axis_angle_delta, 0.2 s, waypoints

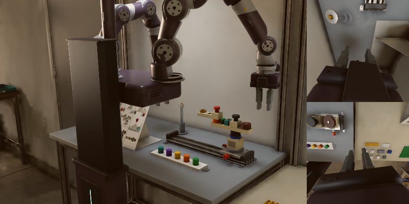R 251 -490 282, 0 0 -100, 22 -98 0, 25. L 394 160 168, -1 -1 -100, -99 17 0, 50. Base. Camera -913 -1080 623, 69 69 -24, 70 -71 -3

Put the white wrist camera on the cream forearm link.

right position: 0.0 0.1 0.0; rotation: 0.43 0.79 0.44 0.1
left position: 2.0 9.7 -2.1; rotation: 0.02 0.00 1.00 42.7; gripper: 5.4
base: 0.0 0.0 0.0
